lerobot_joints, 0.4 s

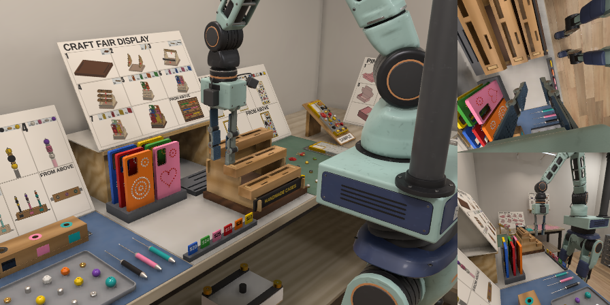R joints -30 25 -24 122 18 35 84, 426 68 179, 1 1 -100, -100 0 -1, 35. Torso joints 439. Base. Camera -320 854 575, 64 -69 -34, -73 -68 0
{"j1.pos": -30.4, "j2.pos": 25.2, "j3.pos": -24.0, "j4.pos": 122.5, "j5.pos": 18.1, "j6.pos": 35.0, "j7.pos": 83.6, "grip.pos": 25, "t1.pos": 439.5, "forward.pos": 0.0, "left.pos": 0.0, "turn_left.pos": 0.0}

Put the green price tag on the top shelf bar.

{"j1.pos": -39.0, "j2.pos": 29.6, "j3.pos": -20.1, "j4.pos": 126.2, "j5.pos": 21.8, "j6.pos": 27.2, "j7.pos": 91.8, "grip.pos": 10, "t1.pos": 439.5, "forward.pos": -0.1, "left.pos": -0.2, "turn_left.pos": 0.0}
